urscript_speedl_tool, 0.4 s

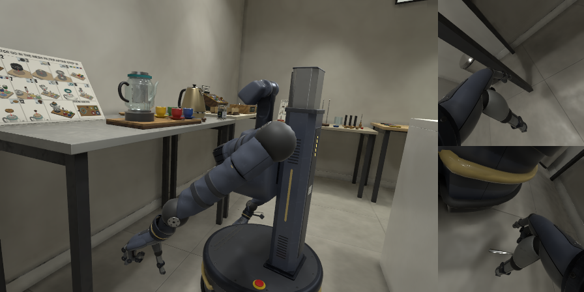R 183 845 1355, -1 100 1, -74 0 -67, 67, tips 15 -9 124, 15 103 125, 6 43 74, -10 41 66, -21 39 59. L -186 490 629, 0 100 0, 94 0 -33, 96, tips 15 12 123, 24 -106 124, 7 -106 126, -10 -40 66, -21 -39 60. Base. Camera 931, 1 19 98, 100 -7 0

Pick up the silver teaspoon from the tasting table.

speedl(in_tool([-0.010, -0.001, 0.020, -0.03, -0.21, -0.36]), a=5) # right
rq_move(143) # right
set_thumb([0.000, 0.034, -0.015]) # right
set_index([0.001, -0.048, -0.022]) # right
set_middle([0.000, 0.000, 0.000]) # right
set_ring([0.000, 0.000, 0.000]) # right
set_little([0.000, 0.000, 0.000]) # right
speedl(in_tool([0.000, 0.000, 0.000, 0.00, 0.00, 0.00]), a=5) # left
rq_move(0) # left
set_thumb([0.000, 0.000, 0.000]) # left
set_index([0.000, 0.000, 0.000]) # left
set_middle([0.000, 0.000, 0.000]) # left
set_ring([0.000, 0.000, 0.000]) # left
set_little([0.000, 0.000, 0.000]) # left
set_base([0.000, 0.000, 0.000])
